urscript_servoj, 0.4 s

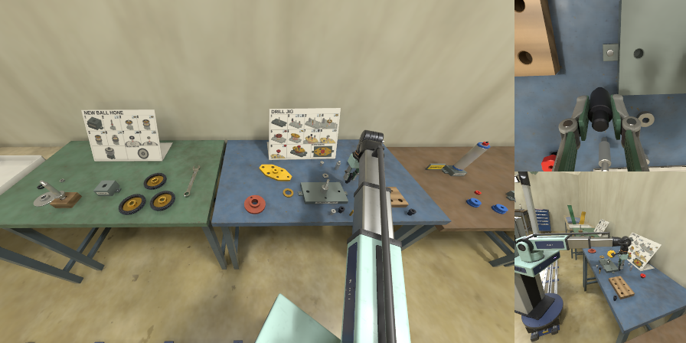R joints -12 97 147 147 0 -97 -23, 782 161 76, 0 0 -100, -57 82 0, 25. Torso joints 574. Base. Camera 23 216 716, 58 40 -71, 56 -83 0
servoj([-0.2169, 1.6901, 0.147, 0.147, 0.0014, -1.6890, -0.3934])
rq_move(189)
set_torso([0.574])
set_base([0.000, 0.000, 0.0000])

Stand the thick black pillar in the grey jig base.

servoj([-0.2975, 1.7281, 0.141, 0.141, 0.0014, -1.7278, -0.3126])
rq_move(214)
set_base([0.000, 0.000, 0.0001])
